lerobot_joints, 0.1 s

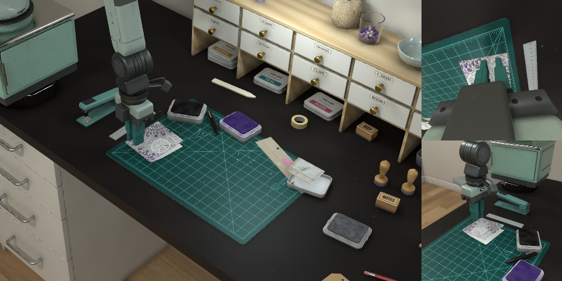R joints -13 52 -6 114 19 14 88, 420 31 45, 0 0 -100, -99 12 0, 15. Camera 1435 -907 1180, -49 60 -64, 75 66 4
{"j1.pos": -13.0, "j2.pos": 52.4, "j3.pos": -5.7, "j4.pos": 114.4, "j5.pos": 18.9, "j6.pos": 13.8, "j7.pos": 87.8, "grip.pos": 16}

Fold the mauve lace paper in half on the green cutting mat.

{"j1.pos": -12.7, "j2.pos": 52.5, "j3.pos": -5.0, "j4.pos": 116.1, "j5.pos": 19.2, "j6.pos": 12.0, "j7.pos": 87.5, "grip.pos": 8}
